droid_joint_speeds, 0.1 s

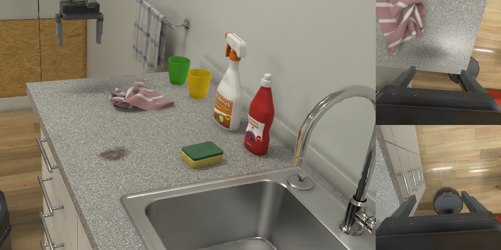R joints 70 -22 33 0 -99 34, 612 114 1051, 0 0 -100, 0 -100 0, 110. L joints 4 69 115 73 -102 26, 386 464 1076, 0 0 -100, 3 -100 0, 110. Torso joints 854. Camera 1968 67 1643, -79 40 -46, 41 91 9

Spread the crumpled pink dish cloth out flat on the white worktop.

[0.00, 0.00, 0.01, 0.00, 0.00, 0.00, 0.00, 0.24, -0.30, -0.33, -0.34, -0.16, 0.22, 0.24, 0.000]
